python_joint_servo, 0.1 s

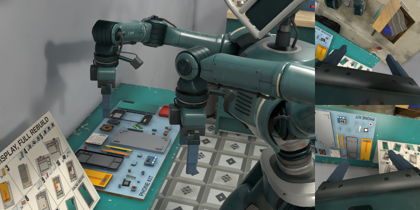R joints 97 17 -79 81 -85 104 -115, 490 -47 1059, 0 0 -100, 0 100 0, 110. L joints -6 123 27 128 -53 84 -134, 307 282 1098, 0 0 -100, 0 100 0, 110. Torso joints 380. Base. Camera 456 1147 1625, -8 -90 -43, -100 7 4
right.servo_j([1.692, 0.303, -1.383, 1.419, -1.488, 1.809, -2.004])
right.gripper.move(0.110)
left.servo_j([-0.102, 2.142, 0.464, 2.238, -0.926, 1.460, -2.345])
left.gripper.move(0.110)
torso.move(0.380)
base.move(0.000, 0.000, 0.000)

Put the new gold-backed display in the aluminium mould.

right.servo_j([1.688, 0.312, -1.398, 1.424, -1.488, 1.792, -1.997])
right.gripper.move(0.084)
left.servo_j([-0.104, 2.142, 0.463, 2.239, -0.928, 1.458, -2.344])
torso.move(0.381)
